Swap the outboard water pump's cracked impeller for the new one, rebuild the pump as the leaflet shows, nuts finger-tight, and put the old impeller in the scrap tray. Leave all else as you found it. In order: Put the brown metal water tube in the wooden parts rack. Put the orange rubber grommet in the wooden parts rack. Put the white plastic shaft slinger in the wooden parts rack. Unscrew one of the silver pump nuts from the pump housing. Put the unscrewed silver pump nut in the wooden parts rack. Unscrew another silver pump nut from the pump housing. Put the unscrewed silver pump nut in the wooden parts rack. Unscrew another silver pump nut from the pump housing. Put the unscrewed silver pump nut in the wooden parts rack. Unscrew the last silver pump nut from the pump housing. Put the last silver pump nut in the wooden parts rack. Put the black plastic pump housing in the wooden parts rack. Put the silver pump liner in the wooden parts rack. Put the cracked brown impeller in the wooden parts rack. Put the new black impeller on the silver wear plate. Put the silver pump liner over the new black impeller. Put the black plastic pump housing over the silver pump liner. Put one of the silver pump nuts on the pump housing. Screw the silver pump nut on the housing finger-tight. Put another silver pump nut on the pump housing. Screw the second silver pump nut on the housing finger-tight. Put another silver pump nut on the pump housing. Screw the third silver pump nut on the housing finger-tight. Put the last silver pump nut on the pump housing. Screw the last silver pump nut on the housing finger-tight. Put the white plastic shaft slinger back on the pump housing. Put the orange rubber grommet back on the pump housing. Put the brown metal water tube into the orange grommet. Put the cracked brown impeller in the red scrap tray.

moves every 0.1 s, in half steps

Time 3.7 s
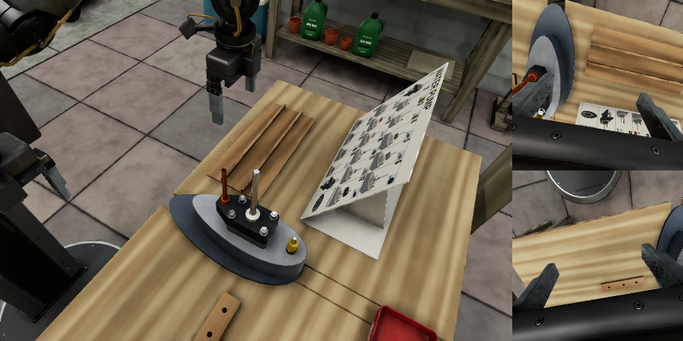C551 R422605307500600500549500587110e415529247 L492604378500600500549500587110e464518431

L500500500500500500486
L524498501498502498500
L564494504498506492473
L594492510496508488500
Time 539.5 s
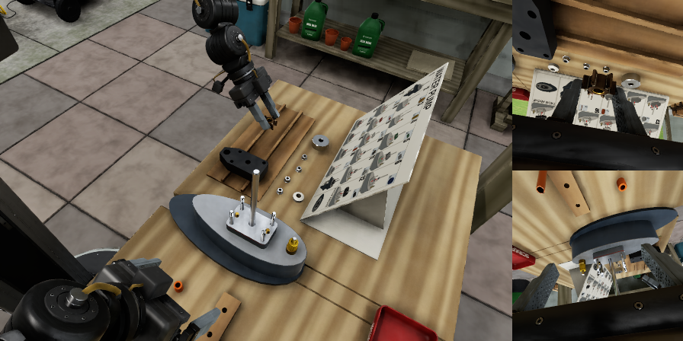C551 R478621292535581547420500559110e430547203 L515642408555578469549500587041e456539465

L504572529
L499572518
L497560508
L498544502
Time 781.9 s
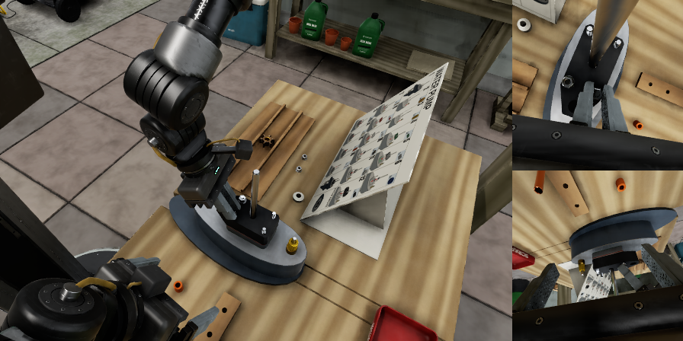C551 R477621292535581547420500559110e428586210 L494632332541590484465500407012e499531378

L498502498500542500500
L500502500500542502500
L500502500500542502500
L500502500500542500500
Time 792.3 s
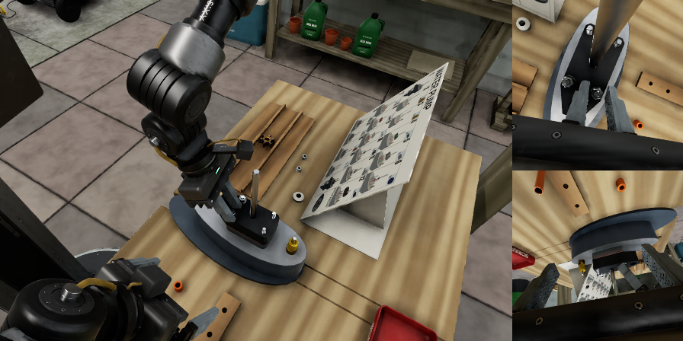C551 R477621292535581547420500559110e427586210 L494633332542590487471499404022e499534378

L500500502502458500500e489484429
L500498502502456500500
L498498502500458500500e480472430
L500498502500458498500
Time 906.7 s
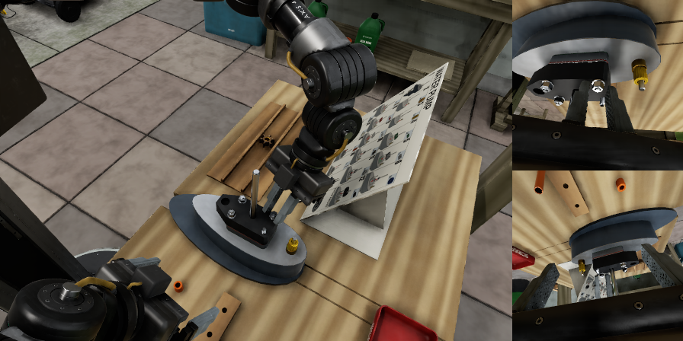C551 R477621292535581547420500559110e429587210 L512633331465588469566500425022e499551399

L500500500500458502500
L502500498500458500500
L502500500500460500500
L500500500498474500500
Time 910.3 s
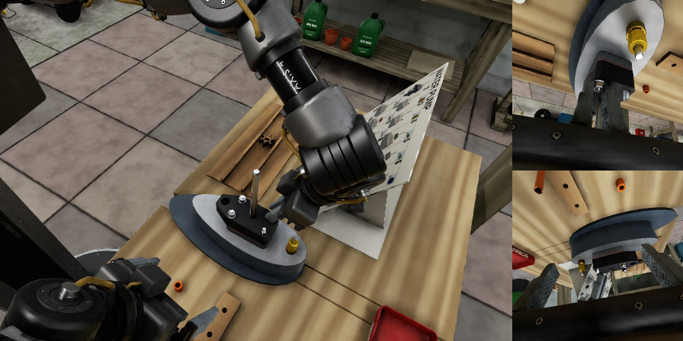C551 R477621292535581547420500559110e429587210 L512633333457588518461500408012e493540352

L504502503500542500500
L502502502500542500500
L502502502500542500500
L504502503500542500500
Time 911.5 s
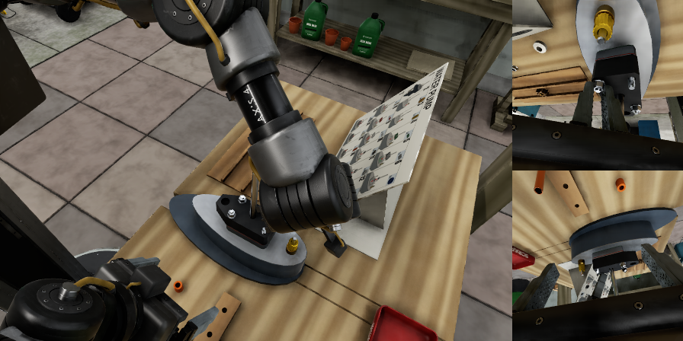C551 R477621292535581547420500559110e429587210 L513633334476588541414500450016e488538342

hold
hold
L498500500500498500500
L498500498500484500500
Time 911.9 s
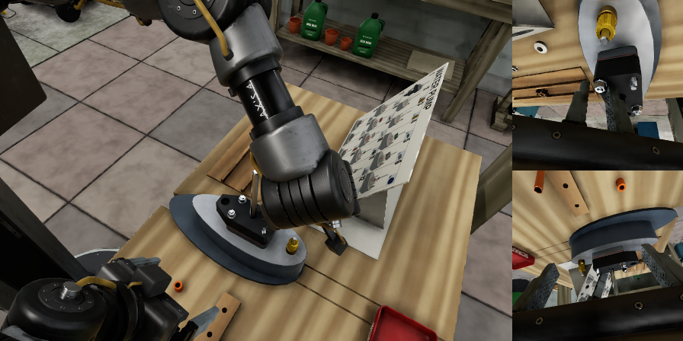C551 R477621292535581547420500559110e429587210 L513633334476589540414500449022e489538343

L498500498500468500500
L500500500500458502500
L498500500500456502500
L496500499500456500500
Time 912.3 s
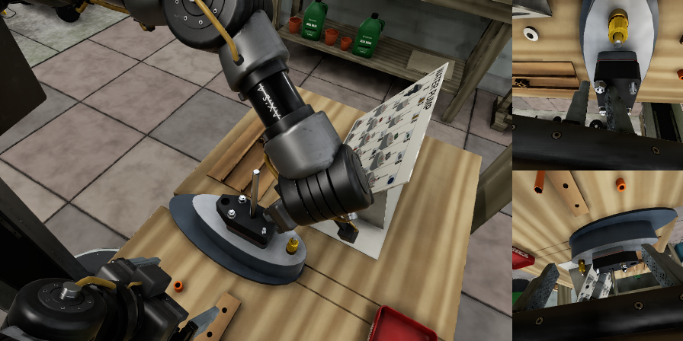C551 R477621292535581547420500559110e429587210 L513633334466588533430500429022e490542344

L496500497500458500500e510506524
L498500498500458500500e510498526
L498500500500458500500
L500498500500458500500
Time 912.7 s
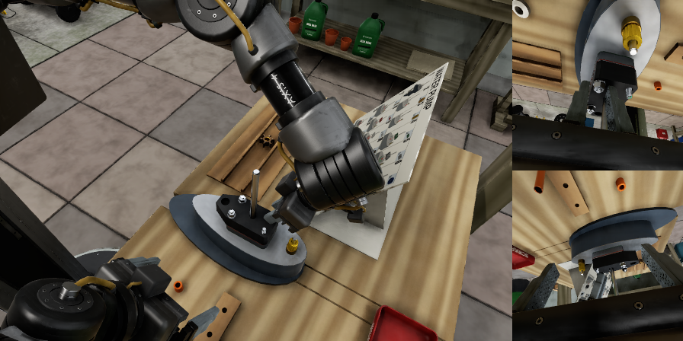C551 R477621292535581547420500559110e429587210 L512633333458588522454500411022e493542350

L500502500500458500500
L500500498500458500500e515500547
L498500498500458500500
L498498498500458500500
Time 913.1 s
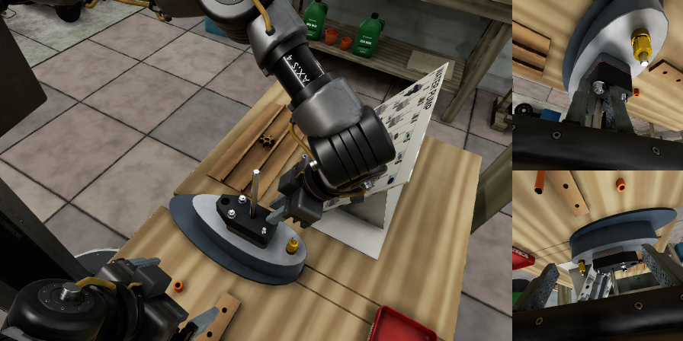C551 R477621292535581547420500559110e429587210 L512633333454588509482500402022e496543359

L498498498500458500500
L500500498500458500500
L500500498498458500500
L500500498498458500500e509502570
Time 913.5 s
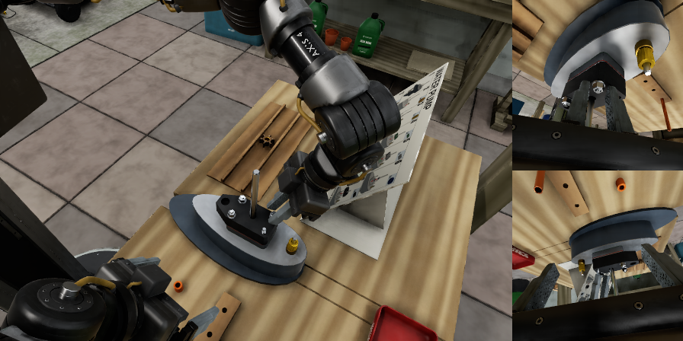C551 R477621292535581547420500559110e429587210 L512633332454588495512500401022e499545372

L502500498500458500500
L500500498500458500500
L498502500500458500500
L502498498498458500500
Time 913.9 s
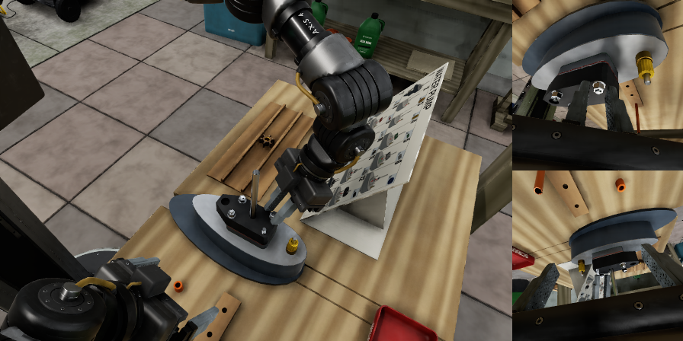C551 R477621292535581547420500559110e428586210 L512633332457589482541500409022e500547385

L502498498498458502500
L500498498498458500500
L498498498500458500500e492514564
L498500498500458500500
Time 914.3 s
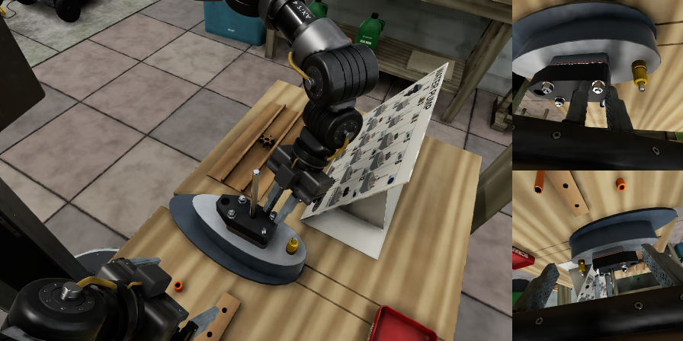C551 R477621292535581547420500559110e428587210 L513633332465588469566500425022e499551398

L500500498500458500500
L500498498500458500500
L500500500500460502500
L500500500498474502500
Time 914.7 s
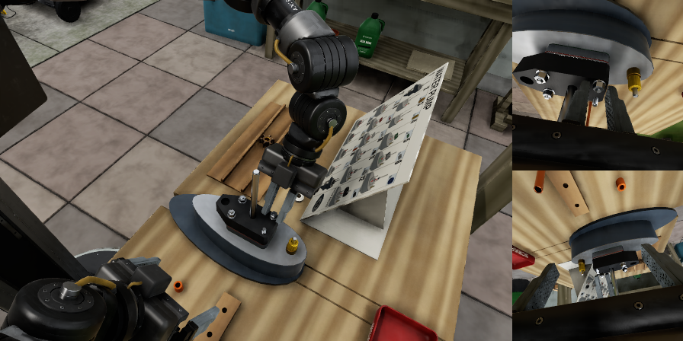C551 R477621292535581547420500559110e429587210 L513633331475588461585500447022e497554409

hold
L498500500500498500500
hold
hold
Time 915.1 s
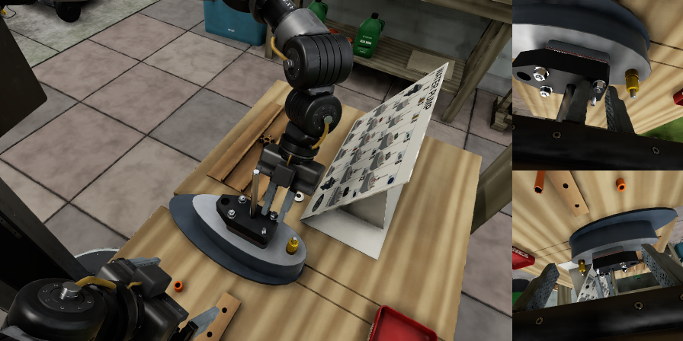C551 R477621292535581547420500559110e429587210 L513633331477588459587500451022e497555410

L500500500
L500500500500500500478
hold
hold
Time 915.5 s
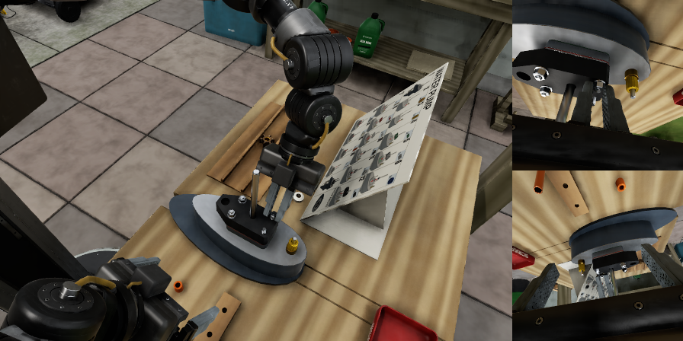C551 R477621292535581547420500559110e429587210 L513633331477588459587500451013e497555410

hold
L498500500500510500500
L498500500500526500500
L498500500500538500500
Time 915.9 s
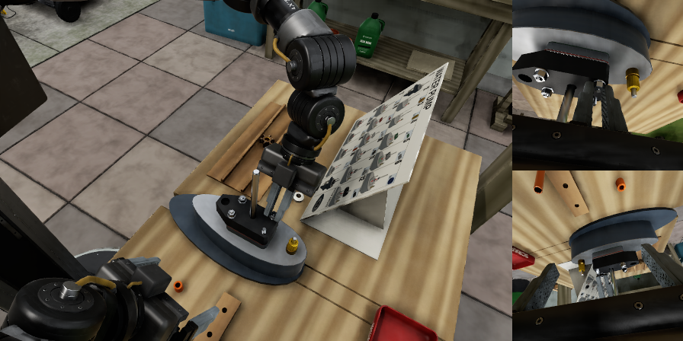C551 R477621292535581547420500559110e429587210 L513633331474588461583500445012e497554408

L500500502500542500500
L500500502500542498500
L498500502500542498500
L500500502500542498500
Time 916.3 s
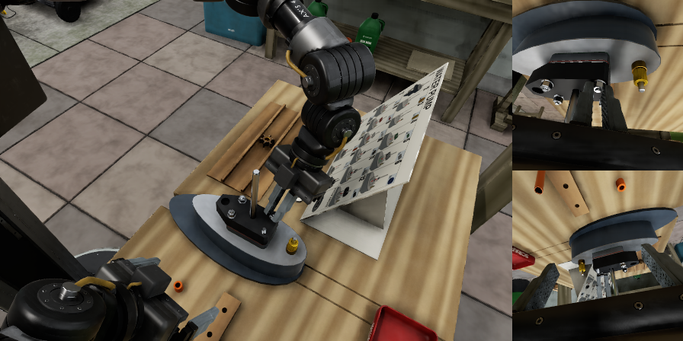C551 R477621292535581547420500559110e429587210 L512633332463588470563500422012e499551397

L500498502500542500500
L500498502500542500500
L500500502500542498500
L500500500500542498500e498472431
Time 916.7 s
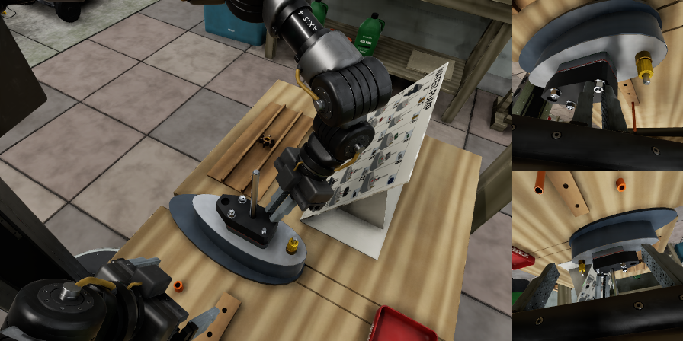C551 R477621292535581547420500559110e429587210 L512633332456588482537500407012e500547384

L500500502500542498500
L500500502500542498500
L500498502500542498500
L500498502500532500500
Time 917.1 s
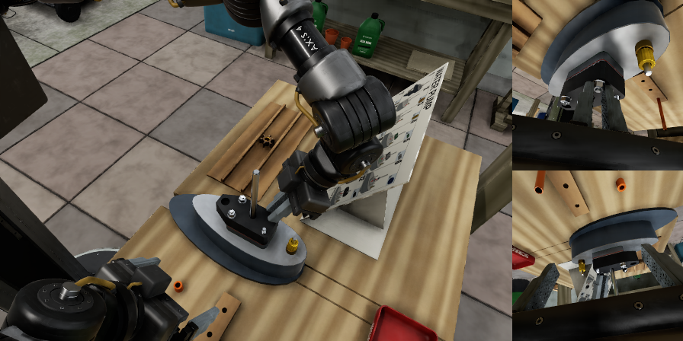C551 R477621292535581547420500559110e429587210 L512633332453588496508500400012e499542371

L500498500500516500500
hold
hold
hold
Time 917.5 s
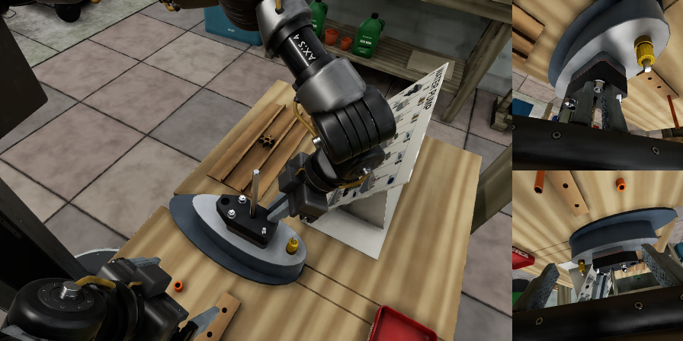C551 R477621292535581547420500559110e429587210 L512633332453588499501500400012e498542367

hold
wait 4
L500498500500516500500
L500498502500534500500
L500498502500542500500
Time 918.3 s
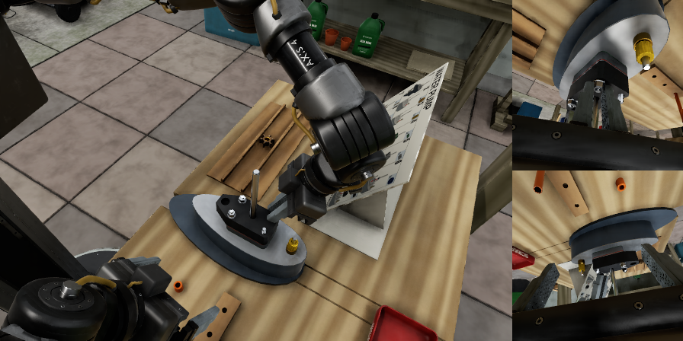C551 R477621292535581547420500559110e429587210 L512633333453588504490500400012e497541362

L500498502500542498500
L500498502500542498500
L500500502500544500500
L502500502500542500500
